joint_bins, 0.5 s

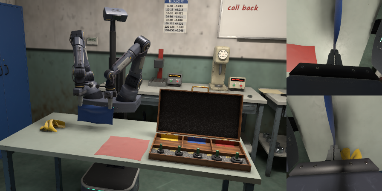R joints -42 28 -26 119 -11 41 -62, 368 -110 157, 0 0 -100, 100 -2 0, 2. L joints -5 28 19 119 -38 49 -40, 369 110 155, 0 0 -100, -100 2 0, 2. Torso joints 597. Base. Camera 1871 603 636, -96 -17 -24, -18 98 3

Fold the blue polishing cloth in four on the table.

137 138 132 123 133 126 121 0 130 139 125 122 127 127 126 0 128 128 128 128
